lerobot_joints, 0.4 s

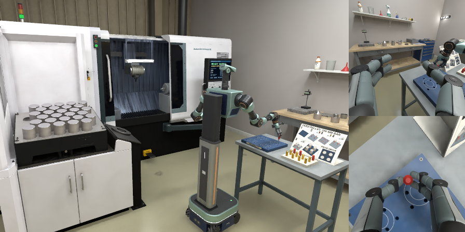R joints 39 -3 60 -17 -83 132, 680 -268 111, 28 -25 -93, -65 -76 0, 11, tips 0 -14 145, 12 15 146, -12 14 146. L joints -8 32 118 88 -27 37, 558 203 328, 80 -59 0, -59 -80 -1, 66, tips 0 42 145, 12 -41 147, -12 -41 147. Torso joints 810. Base. Camera -1686 -1493 926, 59 77 -25, 80 -60 2
{"right_j1.pos": 39.2, "right_j2.pos": -3.1, "right_j3.pos": 59.8, "right_j4.pos": -17.3, "right_j5.pos": -82.7, "right_j6.pos": 132.1, "right_grip.pos": 9, "right_thumb_x.pos": 0.0, "right_thumb_y.pos": -14.2, "right_thumb_z.pos": 145.1, "right_index_x.pos": 11.5, "right_index_y.pos": 14.5, "right_index_z.pos": 146.5, "right_middle_x.pos": -11.5, "right_middle_y.pos": 13.9, "right_middle_z.pos": 146.2, "left_j1.pos": -7.7, "left_j2.pos": 31.5, "left_j3.pos": 118.0, "left_j4.pos": 88.4, "left_j5.pos": -26.6, "left_j6.pos": 36.6, "left_grip.pos": 52, "left_thumb_x.pos": 0.0, "left_thumb_y.pos": 42.4, "left_thumb_z.pos": 145.5, "left_index_x.pos": 11.5, "left_index_y.pos": -40.6, "left_index_z.pos": 146.6, "left_middle_x.pos": -11.5, "left_middle_y.pos": -40.8, "left_middle_z.pos": 146.5, "t1.pos": 810.5, "forward.pos": 0.0, "left.pos": 0.0, "turn_left.pos": 0.0}

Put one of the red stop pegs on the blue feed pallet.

{"right_j1.pos": 39.2, "right_j2.pos": -2.9, "right_j3.pos": 58.1, "right_j4.pos": -17.1, "right_j5.pos": -80.7, "right_j6.pos": 132.6, "right_grip.pos": 0, "right_thumb_x.pos": 0.0, "right_thumb_y.pos": -6.4, "right_thumb_z.pos": 142.1, "right_index_x.pos": 11.5, "right_index_y.pos": 8.0, "right_index_z.pos": 144.4, "right_middle_x.pos": -11.5, "right_middle_y.pos": 8.4, "right_middle_z.pos": 144.4, "left_j1.pos": -7.7, "left_j2.pos": 31.5, "left_j3.pos": 118.0, "left_j4.pos": 88.4, "left_j5.pos": -26.6, "left_j6.pos": 36.6, "left_grip.pos": 53, "left_thumb_x.pos": 0.0, "left_thumb_y.pos": 43.1, "left_thumb_z.pos": 145.2, "left_index_x.pos": 11.5, "left_index_y.pos": -41.5, "left_index_z.pos": 146.5, "left_middle_x.pos": -11.5, "left_middle_y.pos": -41.3, "left_middle_z.pos": 146.5, "t1.pos": 810.5, "forward.pos": -0.1, "left.pos": -0.1, "turn_left.pos": 0.0}
